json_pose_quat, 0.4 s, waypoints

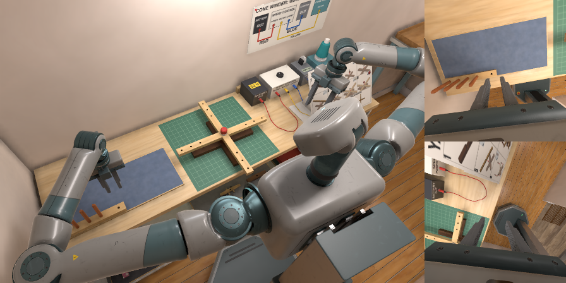R 407 -350 250, -3 14 -99, -97 -25 0, 60. L 434 500 169, 0 -1 -100, 4 -100 1, 29. Base. Camera -155 410 1101, 54 -27 -80, -42 -90 3
{"right": {"position": [0.407, -0.350, 0.250], "rotation": [0.045, -0.790, 0.609, 0.056], "gripper": 0.060}, "left": {"position": [0.434, 0.500, 0.169], "rotation": [0.005, 1.000, 0.021, -0.001], "gripper": 0.029}, "base": [0.000, 0.000, 0.000]}

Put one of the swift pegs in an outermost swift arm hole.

{"left": {"position": [0.413, 0.589, 0.150], "rotation": [-0.001, 0.999, 0.043, -0.002]}}
